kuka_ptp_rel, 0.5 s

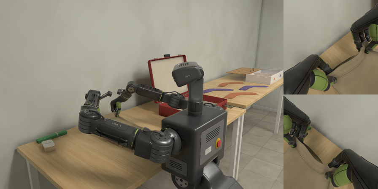R joints 88 21 -68 67 67 -73 36, 652 -66 100, -4 17 -98, 98 20 0, 3, tips 16 36 124, 21 54 127, 2 54 126, -13 47 122, -28 49 109. L joints 103 24 -95 67 89 -59 37, 651 76 104, -4 -18 -98, -98 22 0, 0, tips 18 -36 125, 22 -51 126, 7 -46 125, -13 -46 122, -28 -49 109. Torso joints 222. Base. Camera -467 836 628, 67 -69 -26, -72 -69 -2

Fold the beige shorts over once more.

R: PTP_REL {A1 2.21, A2 2.10, A3 1.40, A4 5.20, A5 1.03, A6 -4.32, A7 2.72}
R: GRIP(0.0)
L: PTP_REL {A1 3.56, A2 1.99, A3 0.60, A4 5.09, A5 0.50, A6 -3.10, A7 3.24}
